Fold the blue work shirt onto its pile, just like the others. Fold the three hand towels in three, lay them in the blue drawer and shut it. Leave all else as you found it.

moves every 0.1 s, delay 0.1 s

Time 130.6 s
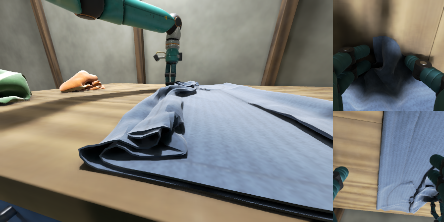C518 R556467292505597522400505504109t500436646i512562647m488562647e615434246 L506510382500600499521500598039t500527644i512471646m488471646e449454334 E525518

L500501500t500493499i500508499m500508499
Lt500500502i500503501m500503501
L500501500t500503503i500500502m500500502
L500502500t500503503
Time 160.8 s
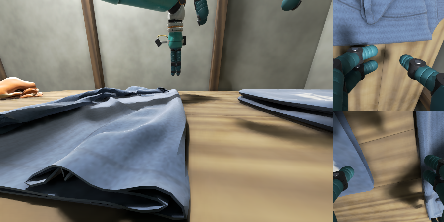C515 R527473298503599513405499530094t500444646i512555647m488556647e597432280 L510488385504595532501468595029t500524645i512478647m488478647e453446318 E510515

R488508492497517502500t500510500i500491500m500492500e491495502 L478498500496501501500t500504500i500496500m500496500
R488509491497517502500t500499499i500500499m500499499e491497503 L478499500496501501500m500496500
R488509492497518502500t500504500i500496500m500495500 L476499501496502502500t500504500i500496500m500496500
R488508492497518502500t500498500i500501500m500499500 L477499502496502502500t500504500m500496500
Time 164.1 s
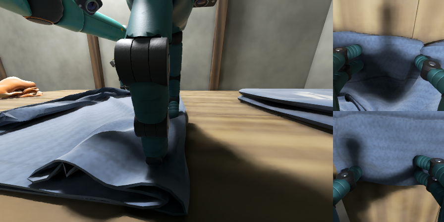C515 R498510278500600500508500600071t500455646i512543647m488543647e569431291 L455509390500600500508500600070t500544645i512457647m488457647e431458320 E510515

L500504500
Rt500501500 L500504500
R500502500
R500503500 Lm500499500
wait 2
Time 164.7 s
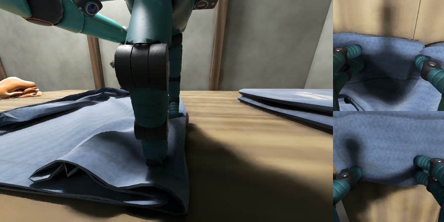C515 R498510278500600501508499600070t500456646i512543647m488544646e568431291 L455510390500600500508500600070t500544645i512457647m488458647e431458320 E510515

L499504501t500500501m500498500
R500502502499499500500 L497504501500499500500i500499500
R499503503499498500500 L493504501500498500500
R499503505500497500500 L488504501500497500500
R499502507500497500500i500501500 L484504501500497500500
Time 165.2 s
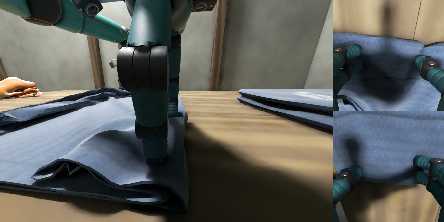C515 R498510278500600500507500600070t500456646i512543647m488543646e568431292 L453510391500600500507500600071t500544646i512457647m488457646e430458320 E510515

R499502508499496500500 L481504501500496500500
R499503509499495500500 L481504500500496501500
R499503509500495500500i500502500 L481505500500495501500t500499500
R500502509500496500500 L481505500500495500500t500499499
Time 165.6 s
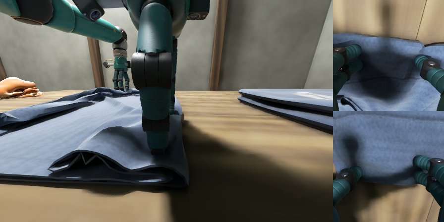C515 R498510281500600500500500600069t500455646i512542646m488542646e569433292 L446510391500600500501500600071t500544646i512457647m488456646e426458319 E510515

R500503509500496500500 L480504500499495500500
R500503509499495500500m500502501 L481504499499496501500
R500502509499495500500 L482504499500496501500i500501500m500501500
R501503509500495500500 L481504499500495500500
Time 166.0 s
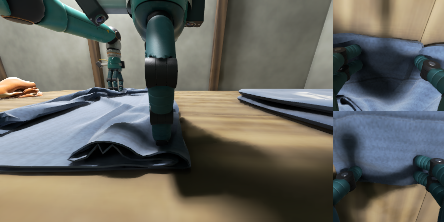C515 R498510285500600500494500600070t500455646i512543646m488542647e570434292 L439510390500600500494500600070t500543645i512456647m488456646e422458318 E510515

R501503509500495500500i500502500m500503500 L482504499500495500500t500501500
R501503510500496500500 L482504498500495501500
R501503510500496500500m500504500 L483505498500496501500
R501503509499495499500i500502501 L483505497500496500500m500501501
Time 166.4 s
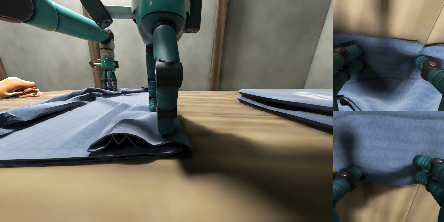C515 R498510288500600501487499599070t500455646i512543646m488543647e571435293 L432510389500600500487500599070t500544645i512457646m488457646e417458317 E510515

R501503509499495499500 L483504497500495500500t500500501
R501503510500496500500t500501500 L483504497500495500500
R502503510500496500500 L484505497500496501500
R502503509500495500500 L485505497500496501500
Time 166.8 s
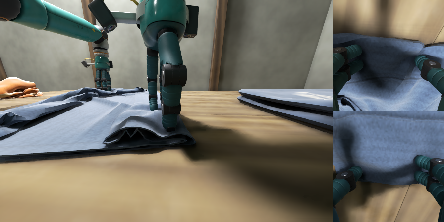C515 R498510291500600501480499598070t500455646i512543647m488543646e571437293 L426510388501600500480500598070t500544646i512457646m488457647e412458315 E510515

R503503509499495500500i500502500 L485505496500495501500
R503503510499496499500t500501500 L485505496500495500500
R504503510500496499500 L486505496500496500500
R504503509500495500500 L487505495499496501500i500500501
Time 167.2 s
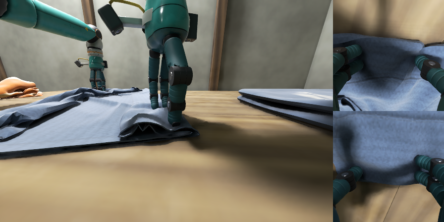C515 R499510295500600500474500597070t500456645i512543647m488543646e573438293 L420510386501600500474500596070t500544646i512457646m488457647e408458313 E510515

R504503509499495500500 L487504495499495501500
R504503510499496500500 L488504495500495501500
R505503509500496499500 L489505494500495501500
R505503509500495499500 L489505494500495500500
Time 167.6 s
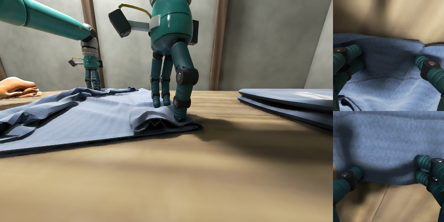C515 R501510298499600500467499594070t500456645i512544647m488544646e575439294 L416510384500600500467500594070t500544646i512458647m488457647e404457311 E510515

R505503509499495500500m500502501 L489504493500496500500i500499500m500499500
R506503509499496500500 L490504493499496501500
R506503509500496499500i500501500 L491505493499495501500
R506503509500495499500 L492504493500496500500
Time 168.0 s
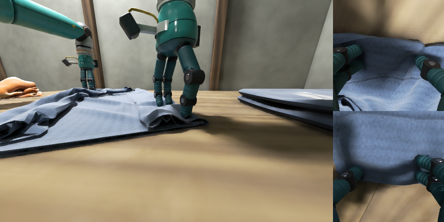C515 R503510302500600500461499592071t500456645i512544647m488544647e577440293 L412510381500600500461500592070t500544646i512458647m488457647e399457308 E510515

R506503509499495499500 L491504492500496500500t500499500m500499500
R506503509499496500500 L492504492500495500500t500499499
R507503509500496500500i500500501m500501500 L493504492500495501500i500498500
R508503508500496499500 L494504492499496501500
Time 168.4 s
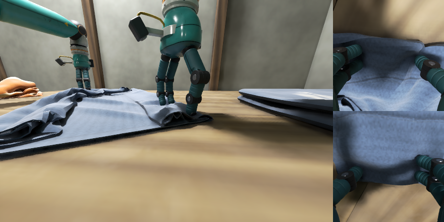C515 R505510305499600500454499589071t500456645i512544647m488544647e578441293 L409510378501600500454500589070t500544645i512458647m488457647e395457305 E510515

R508503508499496499500i500499500 L495505491499496500500
R508503508499495499500 L496504491500495500500m500499500
R509503509499495499500 L496504491500495501500
R509503509500496500500m500501500 L497504491500496501500
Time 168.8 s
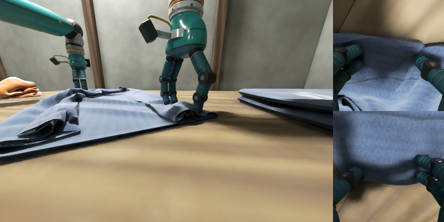C515 R508510308500600500448500585070t500456645i512543647m488544647e581442293 L408510374501600500448500586070t500544645i512457647m488457646e391456302 E510515

R509503507500496500500t500499500 L497504491500496500500t500500501
R508503506499497499500 L498504492499496500500
R506503505499498499500 L498504493499497500500
R505503504500498499500 L498504495
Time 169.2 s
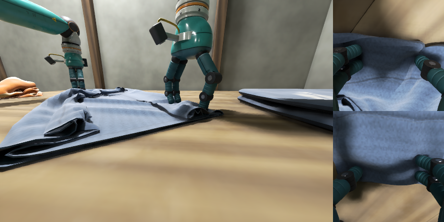C515 R511510311500600500444499583070t500456645i512543647m488544647e583443292 L407510371501600500444500583070t500544645i512457647m488457646e388455299 E510515

Rm500500499 L499504497500499501500t500499500
Rm500500499
R502503501499500500500m500499500 Lt500498500
Li500498500
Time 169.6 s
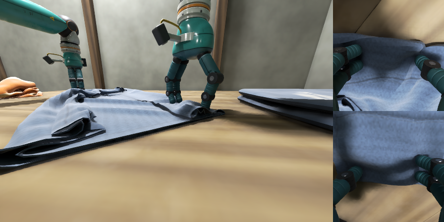C515 R512510311500600501442499582071t500456645i512543646m488544646e584444292 L407510370500600500442500582070t500545646i512457646m488457646e387455298 E510515

Ri500499500m500500501
hold
R502503502500499499500 L499504497
R504503503500498499500 L499504495499499500500
R506503504499498499500 L499504493499497500500m500498501
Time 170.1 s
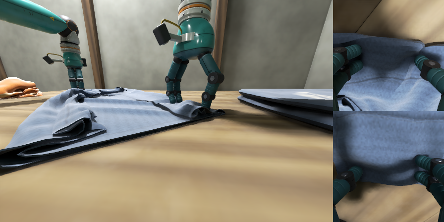C515 R512510312499600501442499581070t500456645i512543646m488543646e584444292 L407510370500600500442500582070t500544646i512457646m488457646e387455298 E510515

R508503506499497499500i500500501 L499504491500496500500
R509503507500495500500 L499504489500496500500i500498501
R509504508500495500500 L498504487499495501500
R509503508499495499500 L498504486499495501500
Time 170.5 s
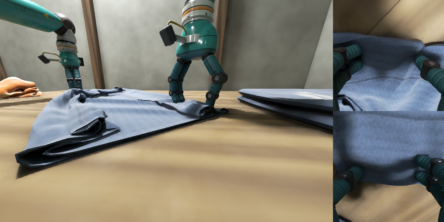C515 R515510314499600501438499578070t500456645i512543647m488543647e586445291 L406510366501600501438500579070t500544646i512457646m488457647e384454295 E510515

R509503508499495499500 L498504486500495500500
R509504507500495499500m500499501 L499504485500495500500m500499500
R509503507500495499500 L500504484499494500500
R509503507499495499500t500500501i500499500 L500504485499494500500i500499500
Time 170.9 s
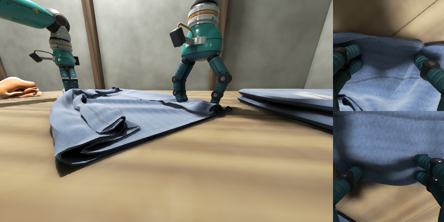C515 R518510317499600501432499573071t500456645i512543647m488544647e589445291 L406510361501600501432500573070t500544646i512457647m488457647e380453290 E510515

R509503507499495499500 L500504485499495501500
R509504506500495499500 L501504484499495501500
R509504506500495499500 L501504483500495500500
R508503506499495499500m500500499 L501504483500495500500m500499500
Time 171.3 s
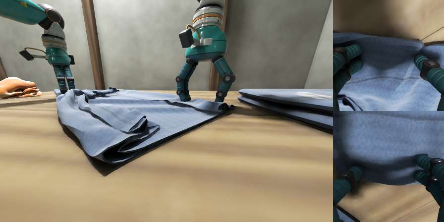C515 R522510319500600501426499568070t500456646i512543647m488543647e591446290 L406510354500600500426500567070t500544646i512457647m488457647e377452285 E510515

R508503506499495499500 L500504483499495501500
R508504506500495500500t500499500 L501504483499495500500
R507503506500495500500t500499499 L501504483499495500500
R506503506499495499500 L500504482499495500500
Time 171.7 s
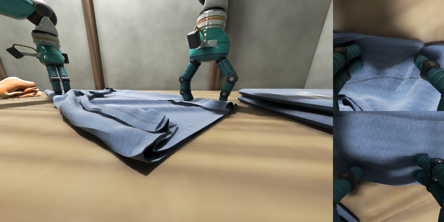C515 R524510321499600500421499562070t500456646i512543647m488543646e592447289 L407510347501600500421500561070t500544646i512457647m488457647e374450280 E510515

R505503506500494499500 L500504482499495500500
R504503505500494499500m500500501 L500504482499495501500t500500499
R504503505500495499500 L500504482499495501500
R504504505499495500500 L500504482500495500500i500499500
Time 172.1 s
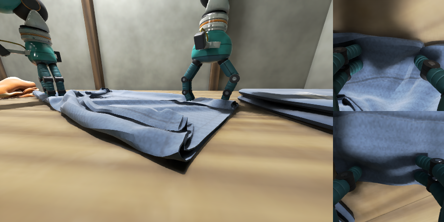C515 R526510323500600500416500555071t500455645i512543647m488543646e593448289 L407510340500600500417500555070t500544645i512457647m488457647e371448274 E510515

R504504505499495500500t500501500i500500499 L500504481500495500500
R503503505500495499500 L500503481499495500500t500500501
R503503506500495499500 L501503481499495501500
R503503505500495499500 L501504481499495501500
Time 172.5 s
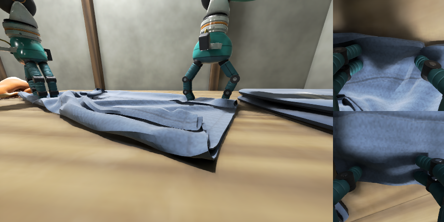C515 R527510325499600500412499548070t500455645i512543646m488543647e593449289 L407510332501600500412501548070t500544645i512457646m488457647e369446268 E510515

R502504504499495499500m500501500 L501504481499495500500
R502503505499495499500t500500501i500500501 L501503481499495500500m500498500
R501503505500495499500 L501504481499495501500
R501504504500495499500 L501504481499495500500t500499500
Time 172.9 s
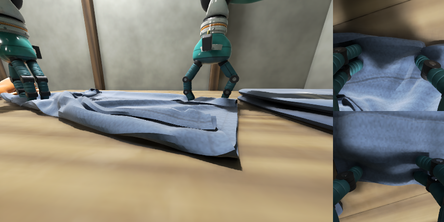C515 R528510327500600500409500541070t500456645i512543646m488543646e593449290 L407510324501600500409500541071t500545646i512457646m488457647e368444261 E510515

R501503504500495500500 L502503480499495500500m500499500
R500503505500495500500 L502503480499495500500
R500504505500494499500 L502504480499495500500t500499500
R499503504500494499500 L502504480499495500500
